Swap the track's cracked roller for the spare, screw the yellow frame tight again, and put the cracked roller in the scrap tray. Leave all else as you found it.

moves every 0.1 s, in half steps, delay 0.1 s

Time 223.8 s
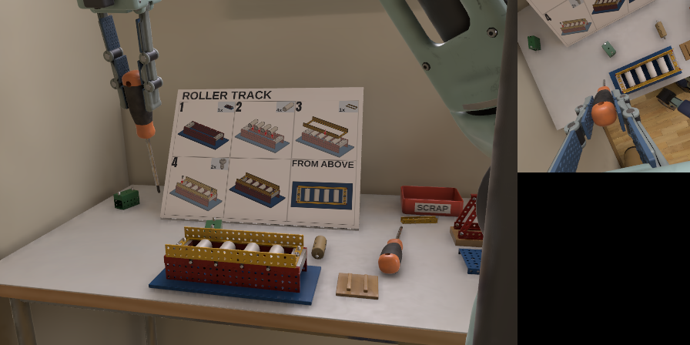C515 R454514418502596526595506469031e506454329

R459506528514412475500
R460506531513414473500
R460506531513416473500
R460508531513416468500
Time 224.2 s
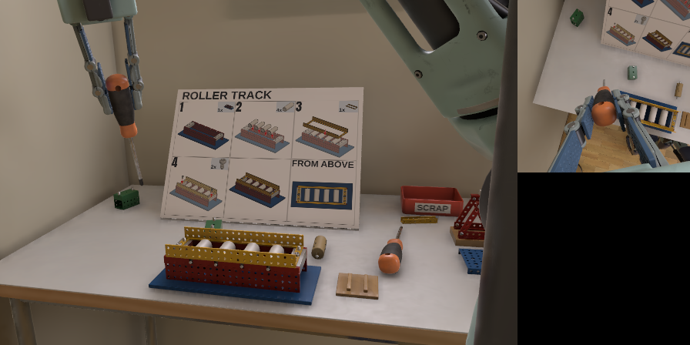C515 R445516424500593536593487534031e503456332

R461508529514416467500
R460508531515416465500
R462510532515418465500
R461512529514418462500
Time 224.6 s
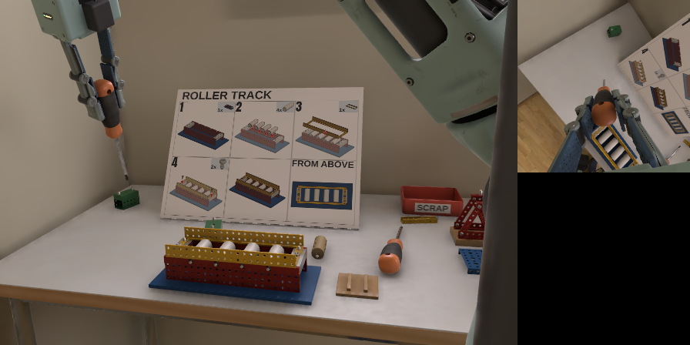C515 R435518432498589546541458581031e499460338

R467520523516420459500e486512504
R474528518517422457500e489508496
R481538510517424457500
R486546504516424454500
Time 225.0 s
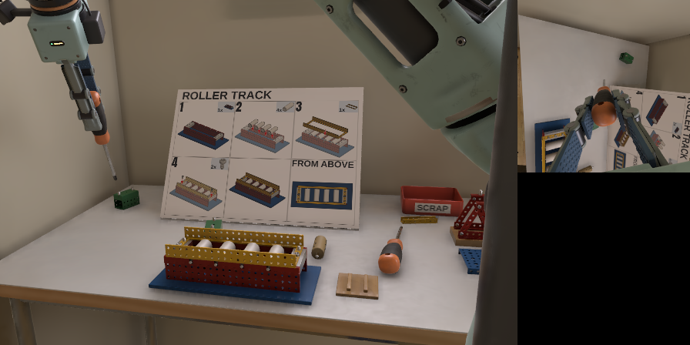C515 R429524436496583555473446580031e497462339

R493556496516426450500
R498564492517426448500
R502572488517428448500
R504574484517430448500
